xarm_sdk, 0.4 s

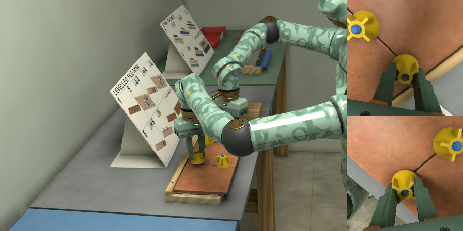R 499 -73 68, 0 0 -100, 87 -50 0, 24. L 580 82 69, 0 -1 -100, 83 55 0, 24. Base. Camera 198 1488 799, 28 -88 -38, -96 -26 -10
right.set_servo_cartesian([499.4, -73.2, 68.2, 179.9, -0.3, 60.3])
right.set_gripper_position(186)
left.set_servo_cartesian([579.7, 81.9, 68.8, -179.9, 0.3, 123.6])
left.set_gripper_position(186)
base.move(0.0, 0.0, 0.0)

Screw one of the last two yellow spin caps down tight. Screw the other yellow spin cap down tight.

right.set_servo_cartesian([498.3, -73.3, 68.3, 179.9, 0.1, 8.9])
right.set_gripper_position(114)
left.set_servo_cartesian([579.1, 82.0, 68.0, -179.8, 0.1, 72.5])
left.set_gripper_position(112)
base.move(-0.1, 0.0, 0.0)
